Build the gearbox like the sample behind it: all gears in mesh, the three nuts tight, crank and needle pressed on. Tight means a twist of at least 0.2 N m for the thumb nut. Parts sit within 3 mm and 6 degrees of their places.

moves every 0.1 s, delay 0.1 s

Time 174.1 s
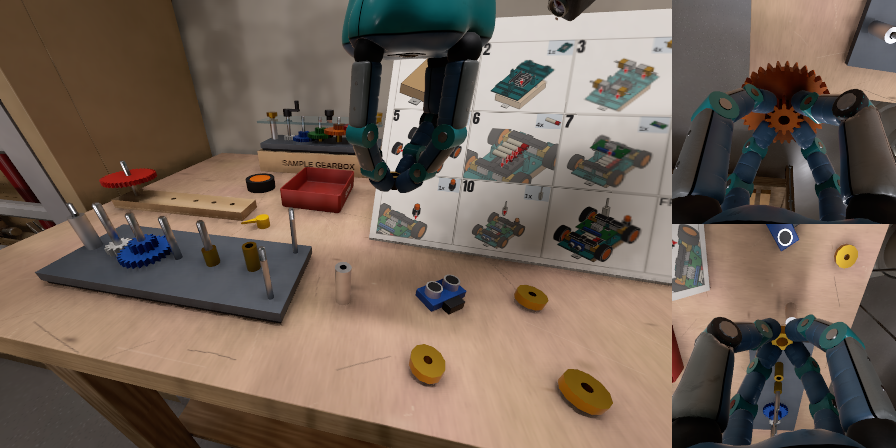C531 R514515298500600500420500439009t500487622i511500623m500510623r488500623e583471306 L398510309500600500576500565019t500517622i516500623m500484623r483500622e359466246 E495531

Ri486498493r514498493 Lt501489495i484499492m505519489r515499492 B501497436
Ri486498493r514498493 Lt501489494i484499492m505519489r515499492 B501495432
Ri486498493r514498493 Lt501489494i484499492m505519489r515499492 B501492429
Ri486498492r514498492 Lt501489494i484499492m505519489r515499492 B501490429
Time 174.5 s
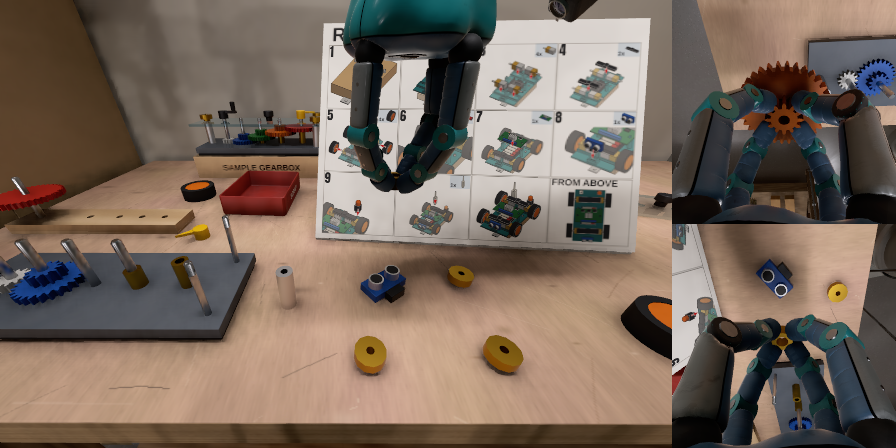C531 R514517294500600500420500440009t500487622i511500623m500510623r488500623e583473303 L399512306500600500576500565019t500517622i516500623m500484622r483500622e358468242 E495531

Ri486498492r514498492 L501498500t501489495i484499492m505519489r515499492 B501488434
Ri486498492r514498492 Lt501489495i484499492m505519489r515499492 B501485442
Ri486498492r514498493 Lt501489495i484499492m505519489r515499492 B501483453
Ri486498492r514498493 L499499499t501489494i484499492m505519489r515499492 B500481467
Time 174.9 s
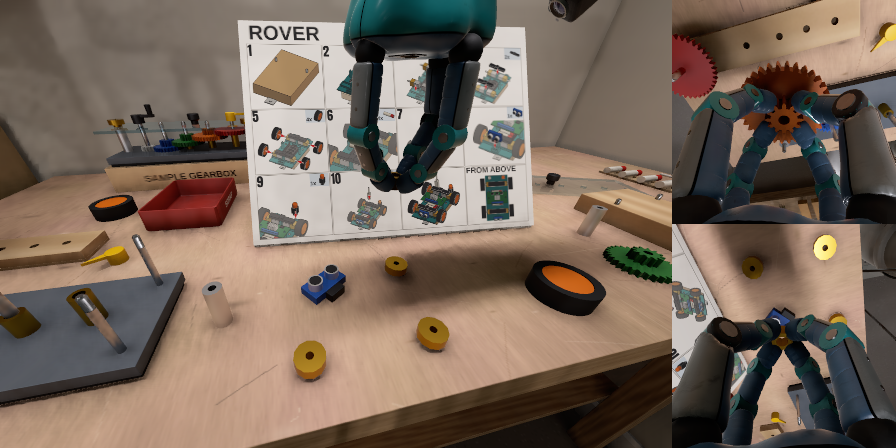C531 R509517298500600500421500438009t500487622i511500623m500510623r489500623e578473307 L394512307500600500575500566019t500517623i516500623m500484622r484500622e354468244 E495531

Ri486498492m500489494r514498492 Lt501489494i484499492m505519489r515499492 B500479479
Ri486498492r514498492 Lt501489494i484499492m505519489r515499492 B499479486
Ri486498492r514498492 L501497498t501489495i484499493m505519490r515499493 B492478494
Ri486498492r514498492 L500498497t501489495i484499492m505519489r515499492 B480478494
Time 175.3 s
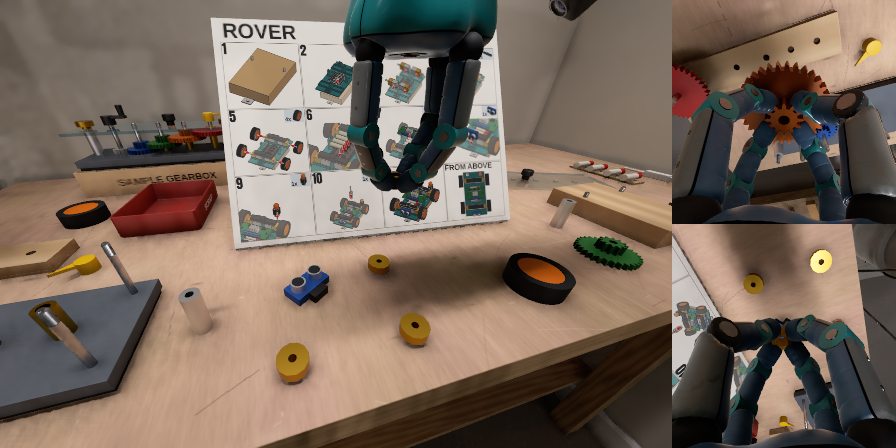C531 R507517298500600500423500436009t500487622i511500623m500510623r489500623e578473306 L391512304500600500573500568019t500517622i516500623m500484622r484500622e354468244 E495531

Ri486498492r514498492 Lt501489495i484499492m505519489r515499492 B466480481
Ri486498492r514498492 Lt501489495i484499492m505519489r515499493 B456482477
Ri486498492r514498492 Lt501489495i484499492m505519489r515499493 B450483477
Ri486498492r514498492 Lt501489495i484499492m505519489r515499493 B449484477
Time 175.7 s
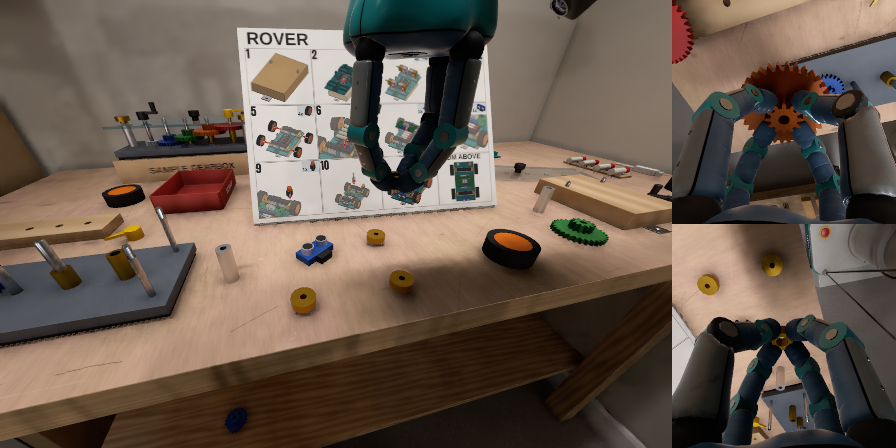C531 R511516291500600500422500438009t500487622i511500623m500510623r489500623e582472302 L396511299500600500574500567019t500517623i516500623m500484622r483500622e357467241 E495531

Ri486498492r514498492 Lt501489495i484499492m505519489r515499493 B452485477
Ri486498492r514498492 Lt501489494i484499492m505519489r515499492 B461485477
Ri486498492r514498492 L500499501t501489494i484499492m505519489r515499492 B473486477
Ri486498492r514498493 Lt501489494i484499492m505519489r515499492 B488486478
